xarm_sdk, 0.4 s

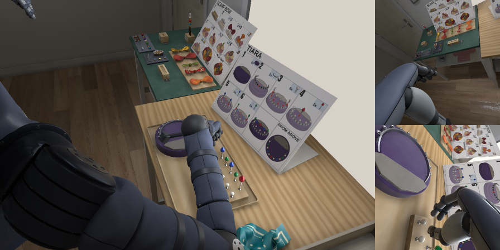R 563 -129 72, 24 -25 -94, 80 59 5, 17, tips 15 31 125, 23 62 125, 6 62 125, -10 40 66, -22 39 59. L 343 496 407, 0 0 -100, -100 0 0, 96, tips 15 12 123, 21 -106 124, 4 -106 125, -13 -107 122, -28 -104 102. Base. Camera 7 -477 738, 59 47 -66, 63 -78 1
right.set_servo_cartesian([563.0, -129.2, 72.2, 176.9, 20.2, 125.3])
right.set_gripper_position(147)
right.move_thumb(14.6, 30.7, 124.7)
right.move_index(23.4, 62.4, 125.2)
right.move_middle(6.0, 62.3, 125.2)
right.move_ring(-9.9, 39.9, 65.5)
right.move_little(-21.6, 38.8, 59.3)
left.set_servo_cartesian([343.3, 495.7, 407.0, 180.0, 0.0, -90.0])
left.set_gripper_position(850)
left.move_thumb(15.0, 12.0, 123.1)
left.move_index(21.1, -105.6, 124.2)
left.move_middle(4.0, -106.2, 125.3)
left.move_ring(-12.6, -106.9, 121.5)
left.move_little(-28.2, -104.4, 102.2)
base.move(0.0, 0.0, 0.0)

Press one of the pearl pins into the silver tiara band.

right.set_servo_cartesian([563.6, -127.7, 45.3, 177.0, 20.2, 125.3])
right.set_gripper_position(144)
right.move_thumb(14.5, 30.9, 124.7)
right.move_index(23.4, 62.3, 125.2)
right.move_middle(6.8, 62.0, 125.6)
right.move_ring(-9.8, 39.9, 64.9)
right.move_little(-21.5, 38.8, 59.4)
left.set_servo_cartesian([343.2, 495.6, 406.8, 180.0, 0.0, -90.0])
